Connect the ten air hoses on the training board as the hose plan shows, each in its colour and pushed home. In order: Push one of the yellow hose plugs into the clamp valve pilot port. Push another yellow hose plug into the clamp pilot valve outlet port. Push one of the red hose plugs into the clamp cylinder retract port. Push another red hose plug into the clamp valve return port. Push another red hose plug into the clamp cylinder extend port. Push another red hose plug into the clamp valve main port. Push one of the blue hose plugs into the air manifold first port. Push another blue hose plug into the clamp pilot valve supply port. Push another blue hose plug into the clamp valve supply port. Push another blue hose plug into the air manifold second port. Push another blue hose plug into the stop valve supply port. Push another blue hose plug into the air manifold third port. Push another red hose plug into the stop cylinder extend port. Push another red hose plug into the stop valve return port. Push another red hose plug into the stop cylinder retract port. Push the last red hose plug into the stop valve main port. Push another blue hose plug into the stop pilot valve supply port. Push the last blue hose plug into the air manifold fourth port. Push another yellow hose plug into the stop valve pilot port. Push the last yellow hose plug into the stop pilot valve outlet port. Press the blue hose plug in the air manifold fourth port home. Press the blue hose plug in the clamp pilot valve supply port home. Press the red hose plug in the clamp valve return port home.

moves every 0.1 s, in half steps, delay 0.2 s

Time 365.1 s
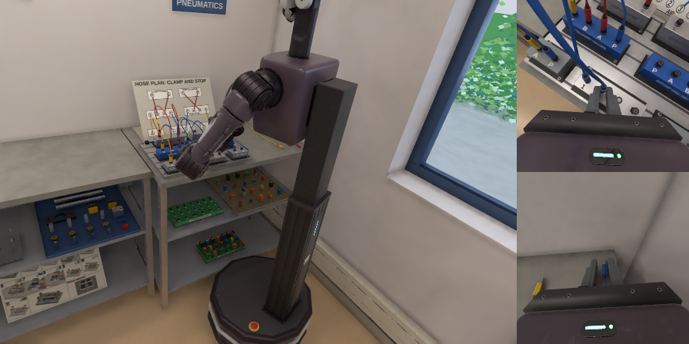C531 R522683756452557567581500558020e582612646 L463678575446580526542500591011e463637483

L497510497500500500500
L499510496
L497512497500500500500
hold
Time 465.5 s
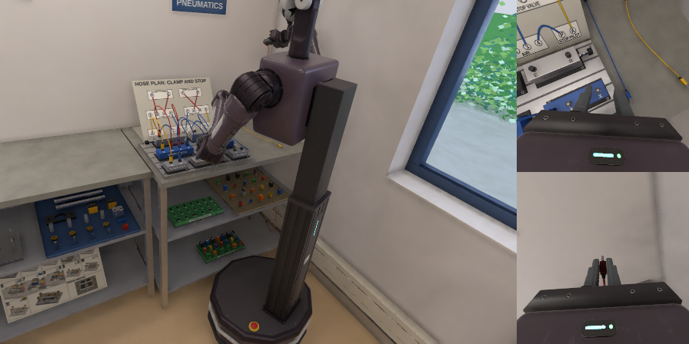C531 R519576732439539569578542546013e596601647 L487663625494582557599500511040e474639515

hold
hold
hold
hold
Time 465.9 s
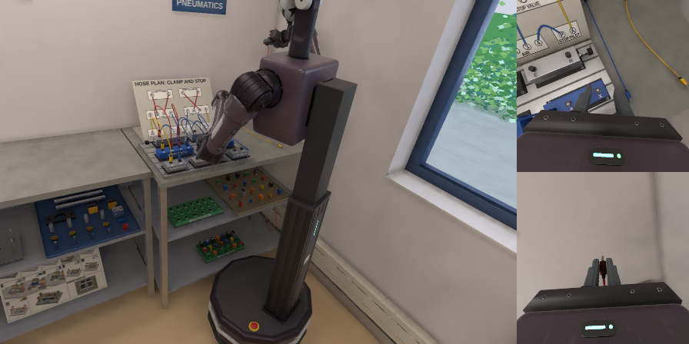C531 R519576732439539569578542546013e596601647 L487663625494582557599500511040e474639515

hold
hold
hold
hold
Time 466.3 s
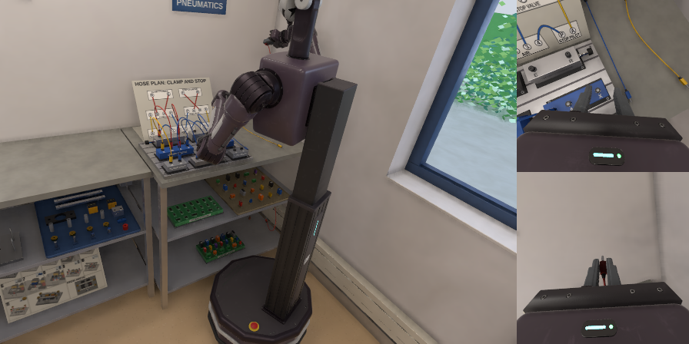C531 R519576732439539569578542546013e596601647 L487663625494582557599500511040e474639515

hold
hold
hold
hold
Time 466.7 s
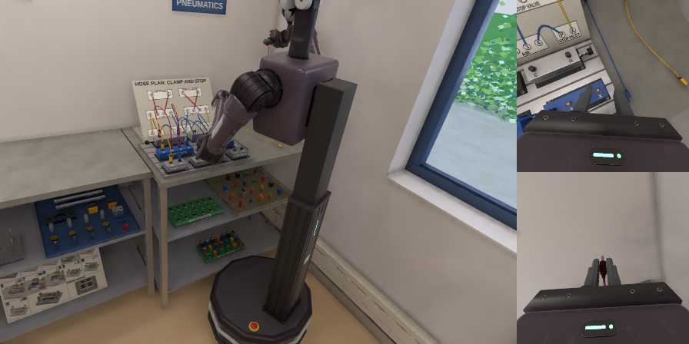C531 R519576732439539569578542546013e596601647 L487663625494582557599500511040e474639515

hold
hold
hold
hold
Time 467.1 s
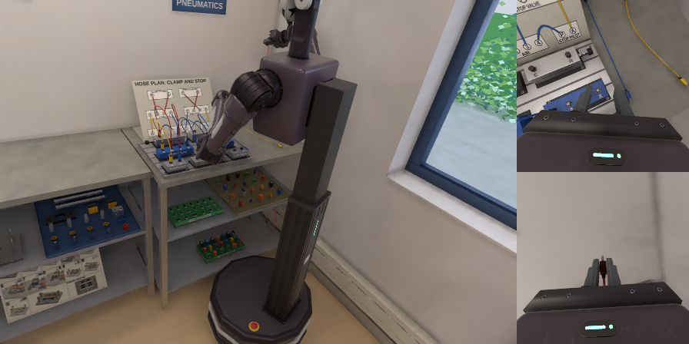C531 R519576732439539569578542546013e596601647 L487663625494582557599500511040e474639515

hold
hold
hold
hold
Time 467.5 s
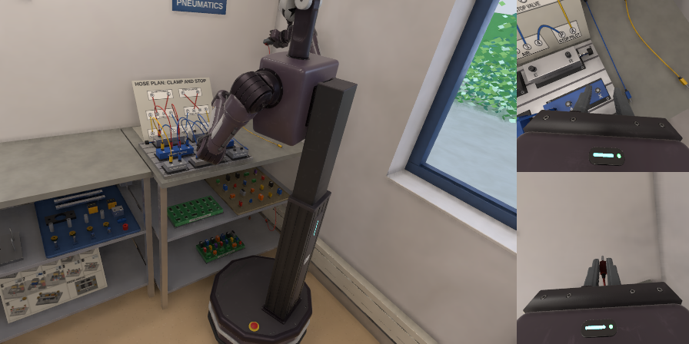C531 R519576732439539569578542546013e596601647 L487663625494582557599500511040e474639515

hold
hold
hold
hold
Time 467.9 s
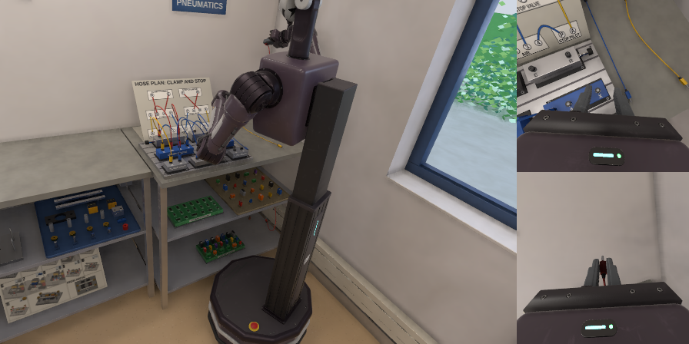C531 R519576732439539569578542546013e596601647 L487663625494582557599500511040e474639515

hold
hold
hold
hold
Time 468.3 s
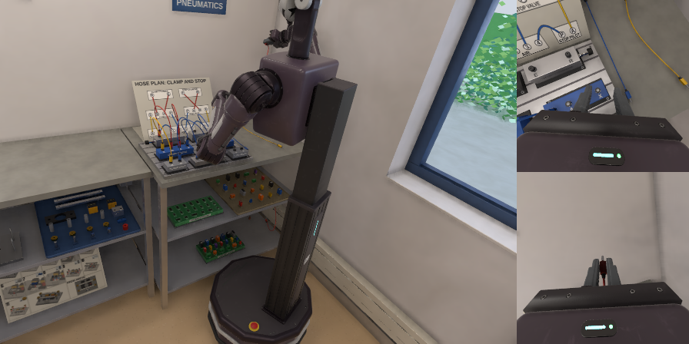C531 R519576732439539569578542546013e596601647 L487663625494582557599500511040e474639515

hold
hold
hold
hold
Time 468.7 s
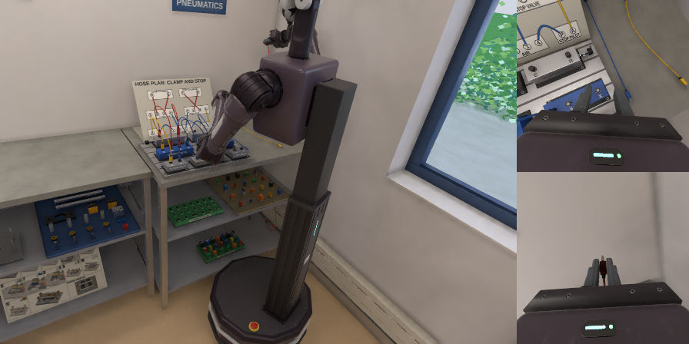C531 R519576732439539569578542546013e596601647 L487663625494582557599500511040e474639515

hold
hold
hold
hold
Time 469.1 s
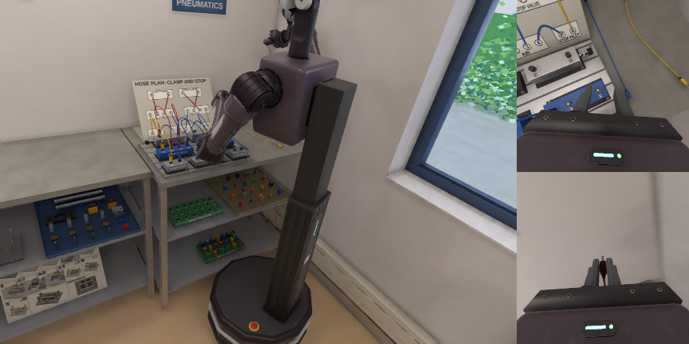C531 R519576732439539569578542546013e596601647 L487663625494582557599500511040e474639515

hold
hold
hold
hold
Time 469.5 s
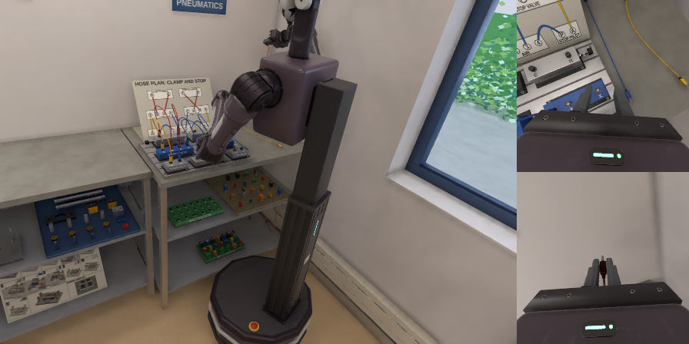C531 R519576732439539569578542546013e596601647 L487663625494582557599500511040e474639515

hold
hold
hold
hold
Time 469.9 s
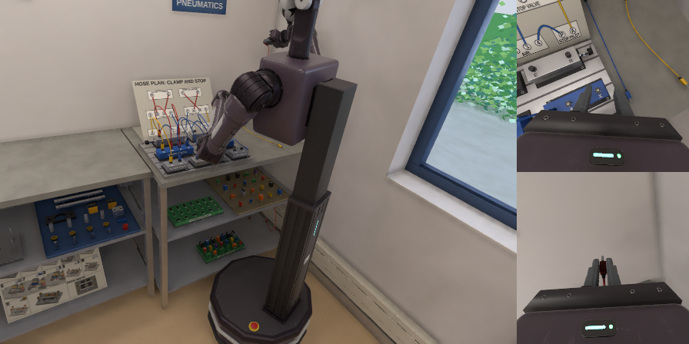C531 R519576732439539569578542546013e596601647 L487663625494582557599500511040e474639515

hold
hold
hold
hold
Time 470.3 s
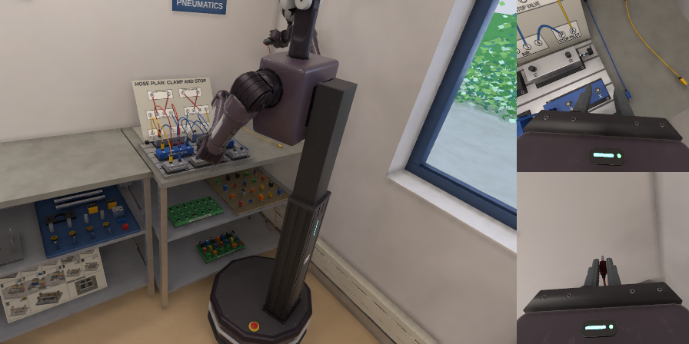C531 R519576732439539569578542546013e596601647 L487663625494582557599500511040e474639515

hold
hold
hold
hold
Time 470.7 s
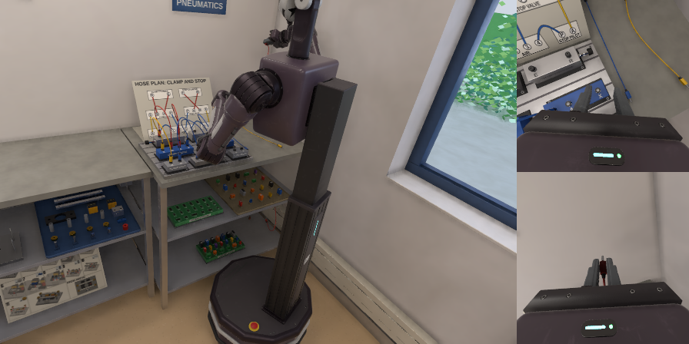C531 R519576732439539569578542546013e596601647 L487663625494582557599500511040e474639515

hold
hold
hold
hold
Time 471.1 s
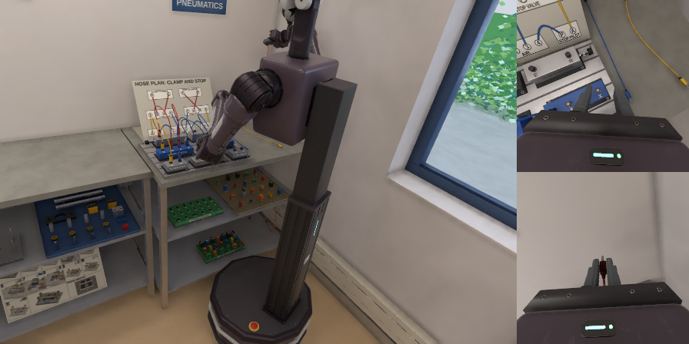C531 R519576732439539569578542546013e596601647 L487663625494582557599500511040e474639515

hold
hold
hold
hold
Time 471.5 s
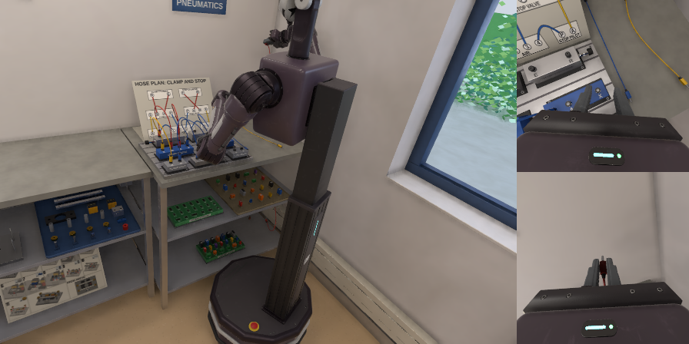C531 R519576732439539569578542546013e596601647 L487663625494582557599500511040e474639515

hold
hold
hold
hold
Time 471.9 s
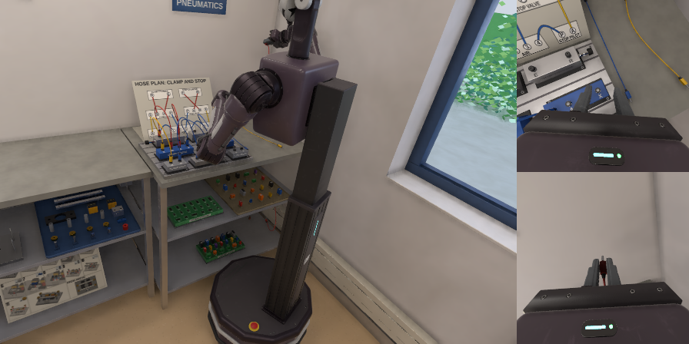C531 R519576732439539569578542546013e596601647 L487663625494582557599500511040e474639515

hold
hold
hold
hold
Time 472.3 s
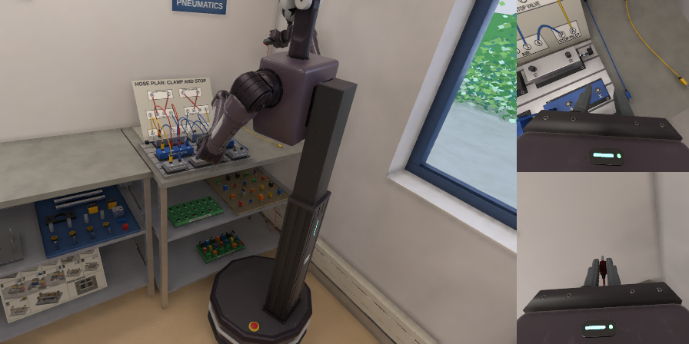C531 R519576732439539569578542546013e596601647 L487663625494582557599500511040e474639515

hold
hold
hold
hold
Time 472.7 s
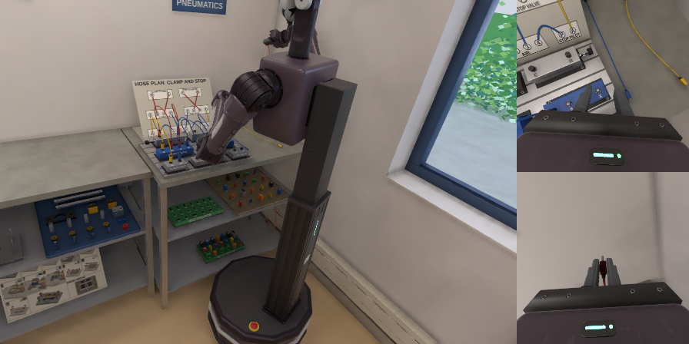C531 R519576732439539569578542546013e596601647 L487663625494582557599500511040e474639515

hold
hold
hold
hold
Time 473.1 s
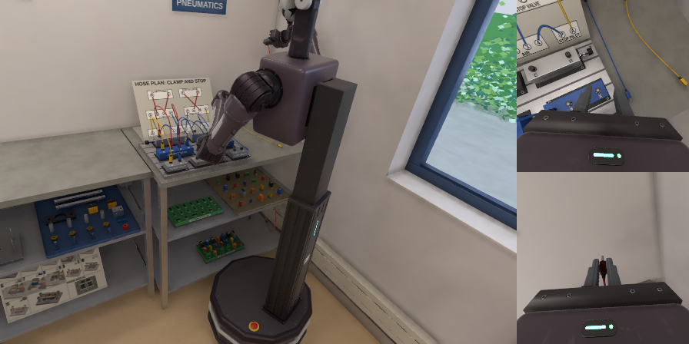C531 R519576732439539569578542546013e596601647 L487663625494582557599500511040e474639515

hold
hold
hold
hold
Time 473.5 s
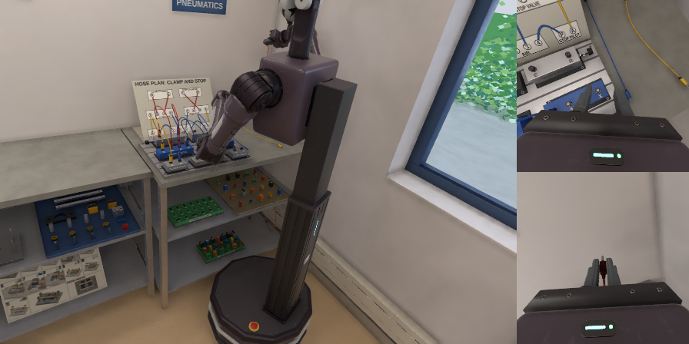C531 R519576732439539569578542546013e596601647 L487663625494582557599500511040e474639515

hold
hold
hold
hold
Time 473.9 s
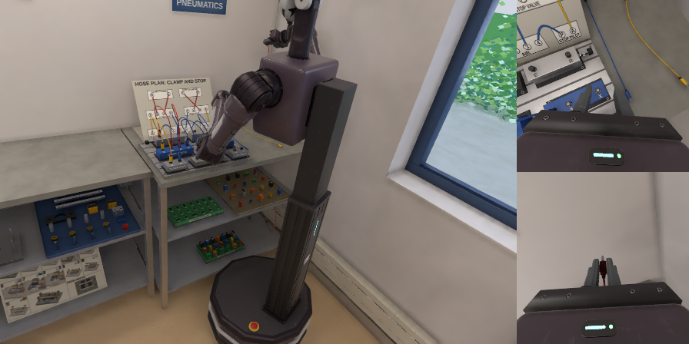C531 R519576732439539569578542546013e596601647 L487663625494582557599500511040e474639515

hold
hold
hold
hold
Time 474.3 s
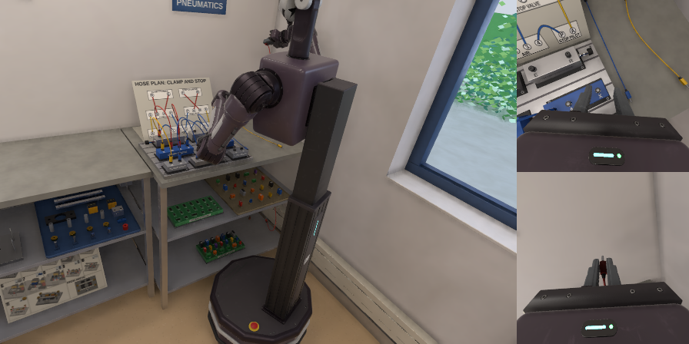C531 R519576732439539569578542546013e596601647 L487663625494582557599500511040e474639515

hold
hold
hold
hold
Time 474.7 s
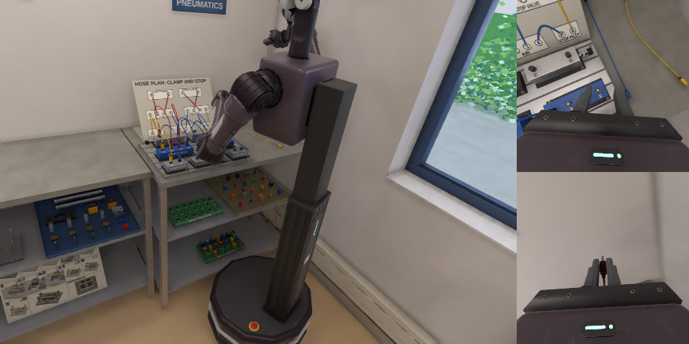C531 R519576732439539569578542546013e596601647 L487663625494582557599500511040e474639515

hold
hold
hold
hold
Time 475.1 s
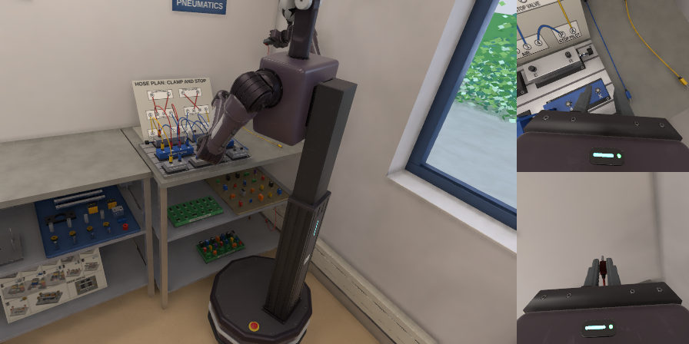C531 R519576732439539569578542546013e596601647 L487663625494582557599500511040e474639515

hold
hold
hold
hold
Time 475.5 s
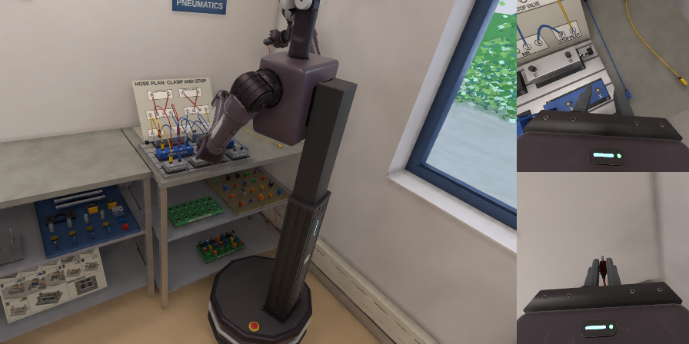C531 R519576732439539569578542546013e596601647 L487663625494582557599500511040e474639515

hold
hold
hold
hold
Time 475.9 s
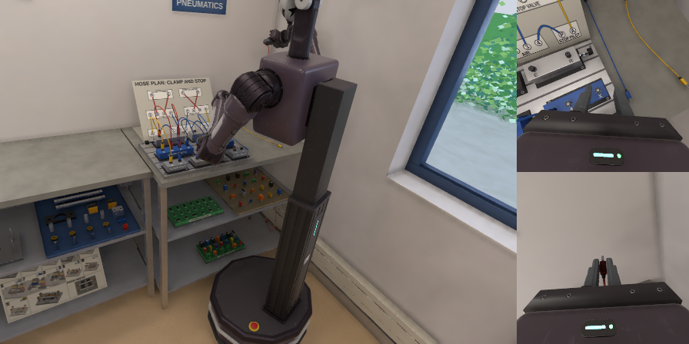C531 R519576732439539569578542546013e596601647 L487663625494582557599500511040e474639515

hold
hold
hold
hold
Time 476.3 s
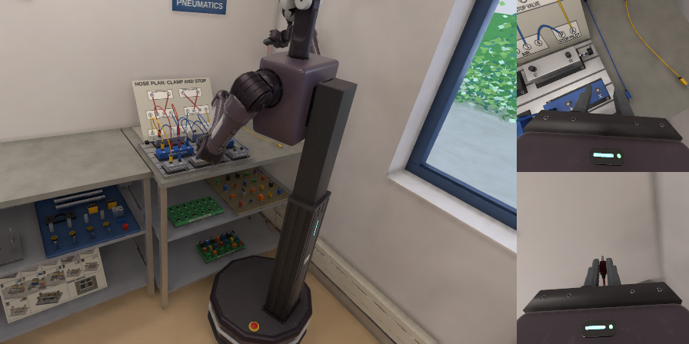C531 R519576732439539569578542546013e596601647 L487663625494582557599500511040e474639515

hold
hold
hold
hold
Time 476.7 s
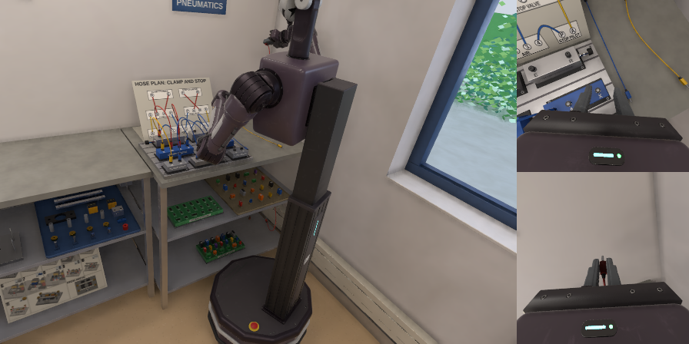C531 R519576732439539569578542546013e596601647 L487663625494582557599500511040e474639515

hold
hold
hold
hold
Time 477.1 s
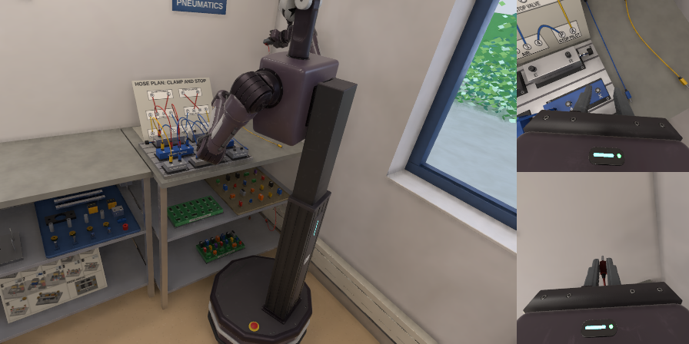C531 R519576732439539569578542546013e596601647 L487663625494582557599500511040e474639515

hold
hold
hold
hold
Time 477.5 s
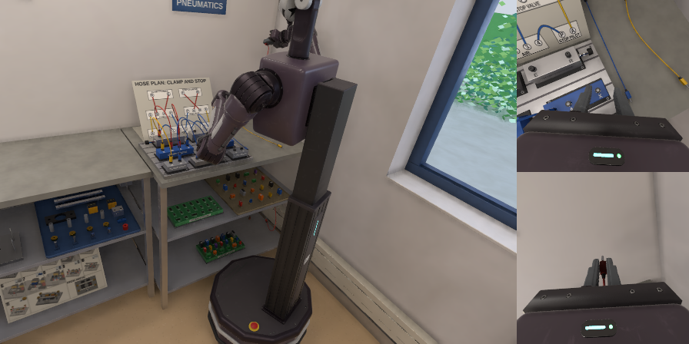C531 R519576732439539569578542546013e596601647 L487663625494582557599500511040e474639515

hold
hold
hold
hold
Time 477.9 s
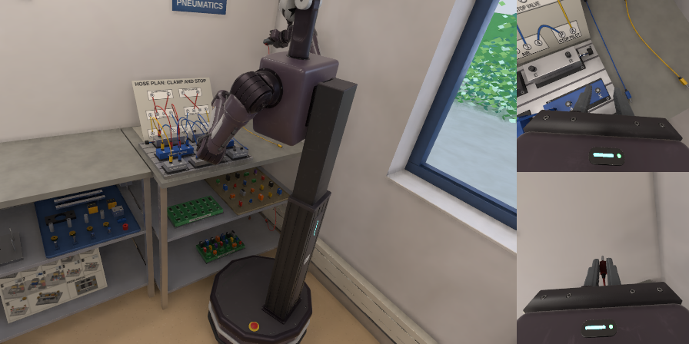C531 R519576732439539569578542546013e596601647 L487663625494582557599500511040e474639515

hold
hold
hold
hold
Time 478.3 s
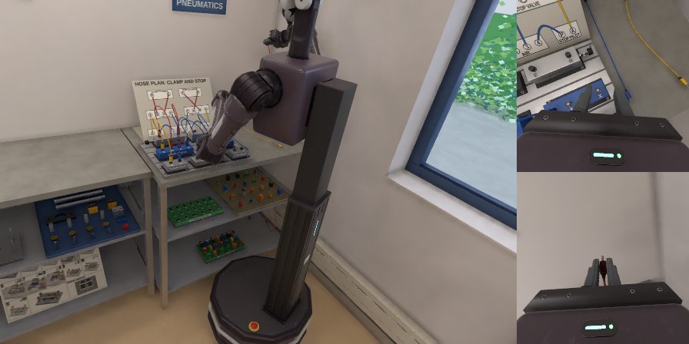C531 R519576732439539569578542546013e596601647 L487663625494582557599500511040e474639515

hold
hold
hold
hold
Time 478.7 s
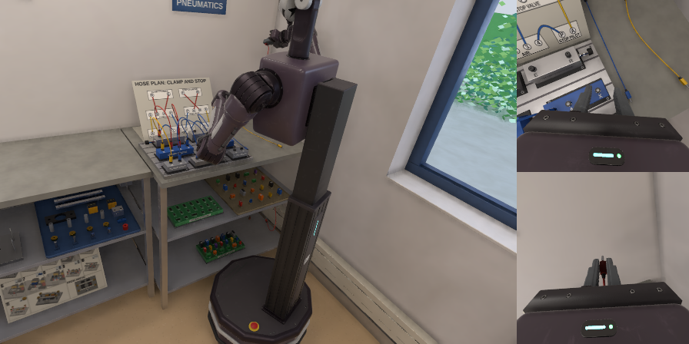C531 R519576732439539569578542546013e596601647 L487663625494582557599500511040e474639515

hold
hold
hold
hold
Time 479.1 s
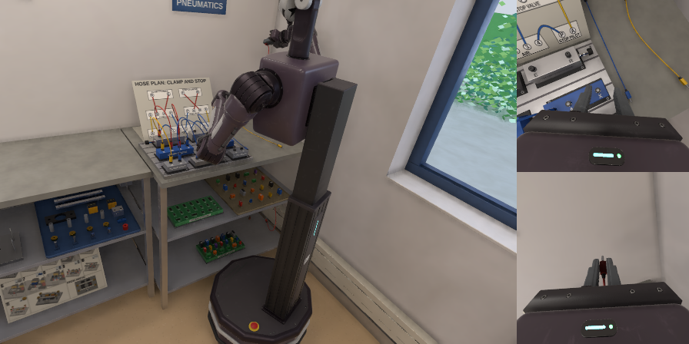C531 R519576732439539569578542546013e596601647 L487663625494582557599500511040e474639515

hold
hold
hold
hold
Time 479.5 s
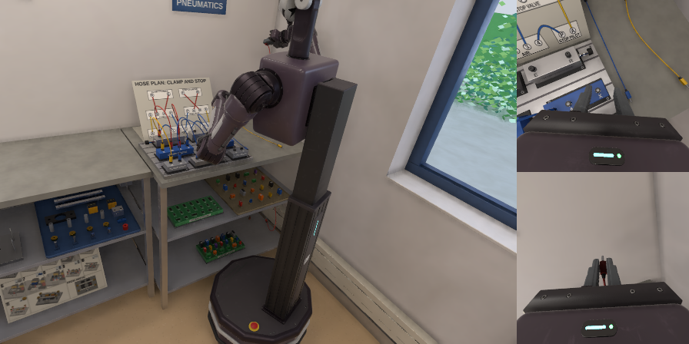C531 R519576732439539569578542546013e596601647 L487663625494582557599500511040e474639515

hold
hold
hold
hold
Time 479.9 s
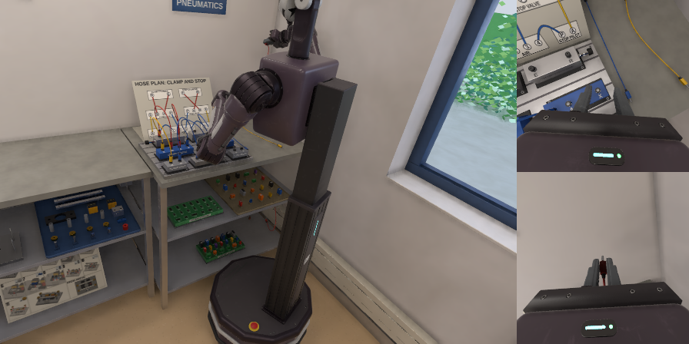C531 R519576732439539569578542546013e596601647 L487663625494582557599500511040e474639515

hold
hold
hold
hold
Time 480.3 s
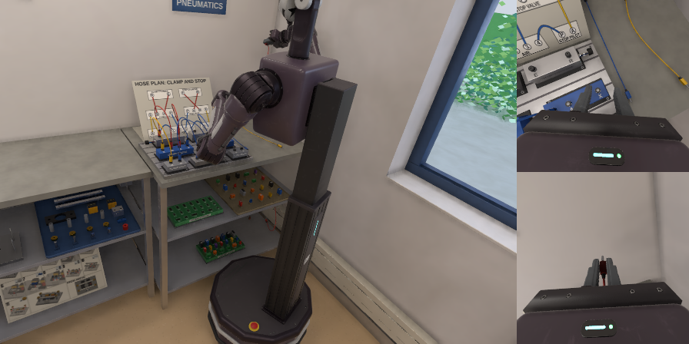C531 R519576732439539569578542546013e596601647 L487663625494582557599500511040e474639515

hold
hold
hold
hold
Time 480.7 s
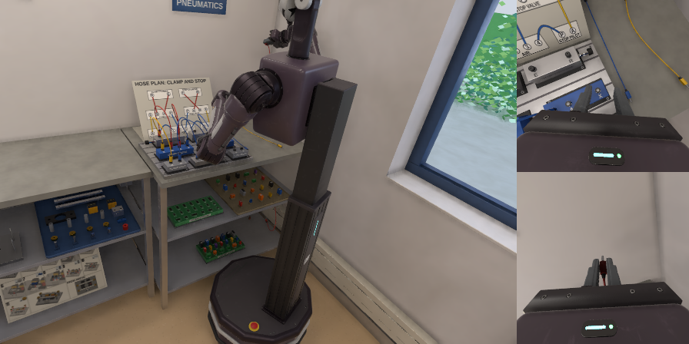C531 R519576732439539569578542546013e596601647 L487663625494582557599500511040e474639515

hold
hold
hold
hold
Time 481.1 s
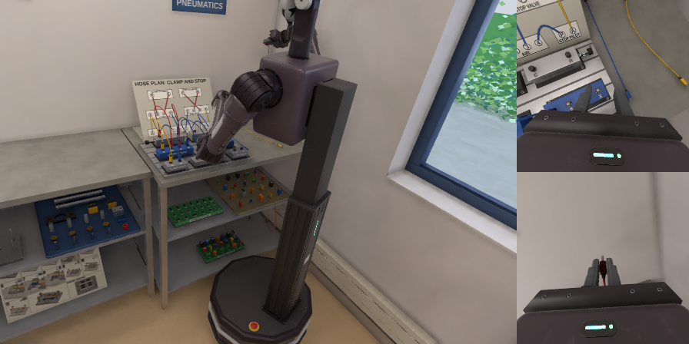C531 R519576732439539569578542546013e596601647 L487663625494582557599500511040e474639515

hold
hold
hold
hold
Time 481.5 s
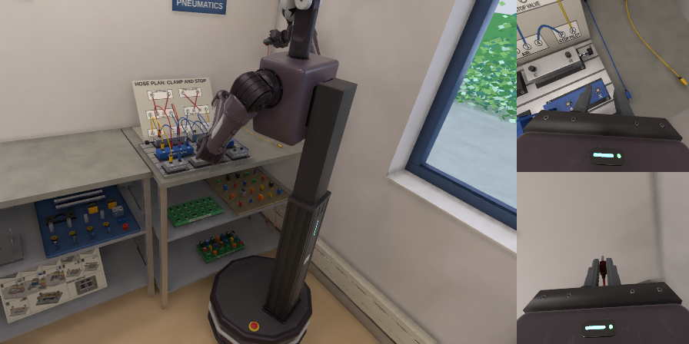C531 R519576732439539569578542546013e596601647 L487663625494582557599500511040e474639515

hold
hold
hold
hold
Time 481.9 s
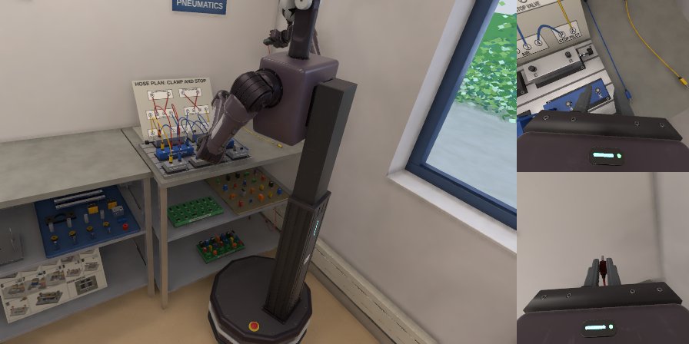C531 R519576732439539569578542546013e596601647 L487663625494582557599500511040e474639515

hold
hold
hold
hold
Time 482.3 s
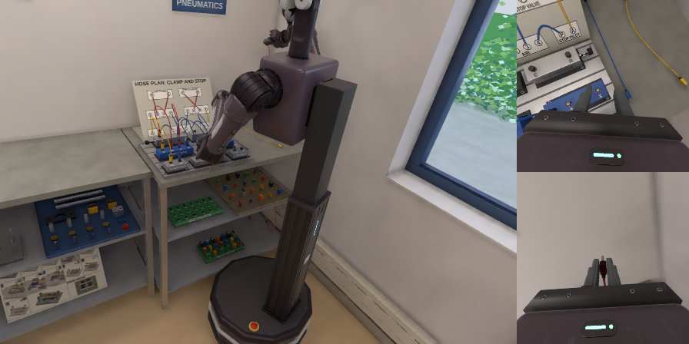C531 R519576732439539569578542546013e596601647 L487663625494582557599500511040e474639515

hold
hold
hold
hold
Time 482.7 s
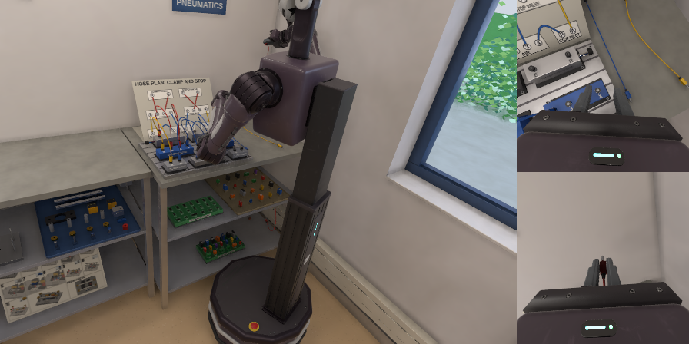C531 R519576732439539569578542546013e596601647 L487663625494582557599500511040e474639515

hold
hold
hold
hold
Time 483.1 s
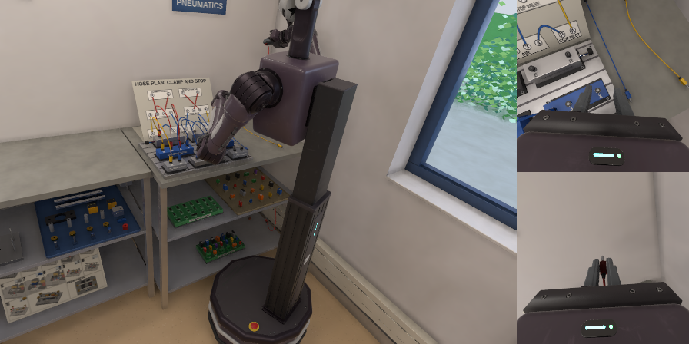C531 R519576732439539569578542546013e596601647 L487663625494582557599500511040e474639515

hold
hold
hold
hold
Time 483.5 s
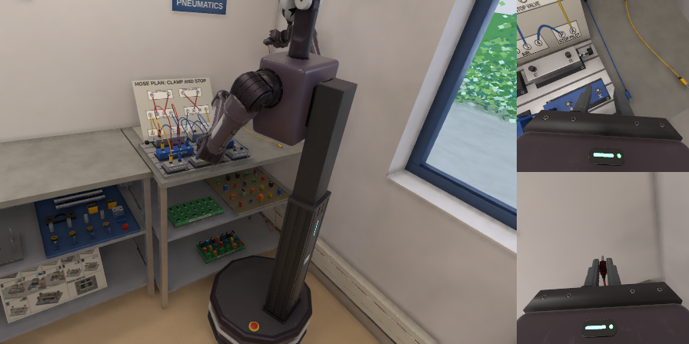C531 R519576732439539569578542546013e596601647 L487663625494582557599500511040e474639515

hold
hold
hold
hold
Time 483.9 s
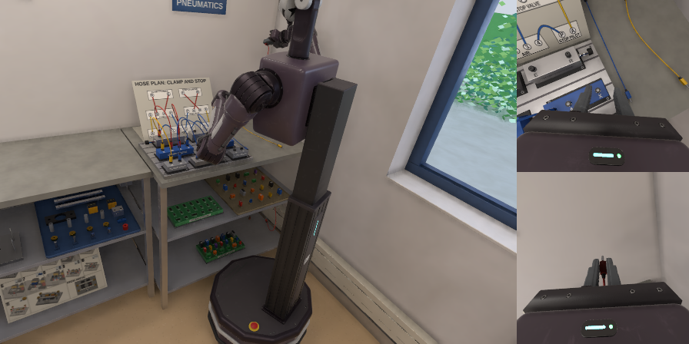C531 R519576732439539569578542546013e596601647 L487663625494582557599500511040e474639515

hold
hold
hold
hold
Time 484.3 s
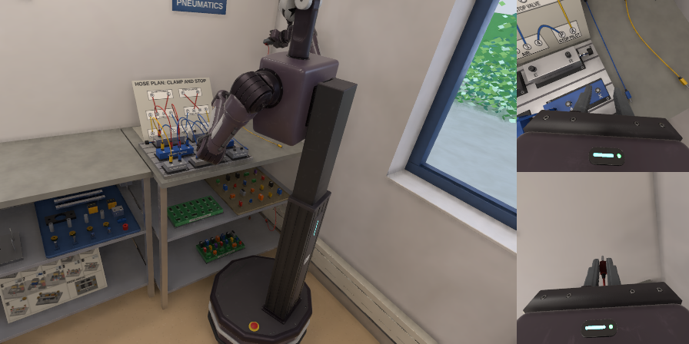C531 R519576732439539569578542546013e596601647 L487663625494582557599500511040e474639515

hold
hold
hold
hold
